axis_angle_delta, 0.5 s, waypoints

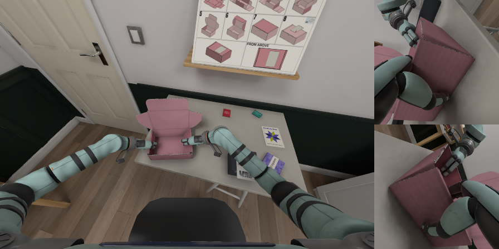R 446 -17 795, 32 20 -92, -5 98 20, 38, tips 13 21 104, 18 69 105, 4 73 105. L 437 189 779, 37 -18 -91, -5 98 -21, 5, tips 12 -28 104, 17 -45 105, 4 -47 105. Base. Head 0 47. Camera 116 0 1395, 61 0 -79, 0 -100 0

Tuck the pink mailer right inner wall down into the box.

right position: 0.2 -0.1 -0.3; rotation: 0.19 -0.96 -0.20 2.6; gripper: 2.0; thumb: 0.1 1.0 -0.2; index: -0.1 -1.2 -0.1; middle: 0.0 -0.7 0.0
left position: 0.1 0.1 -1.0; rotation: 0.24 -0.97 -0.10 1.0; gripper: 0.0; thumb: 0.1 -1.1 -0.4; index: 0.0 0.7 -0.3; middle: 0.0 0.4 -0.2
base: 0.0 0.0 0.0
head: 0.1 0.0
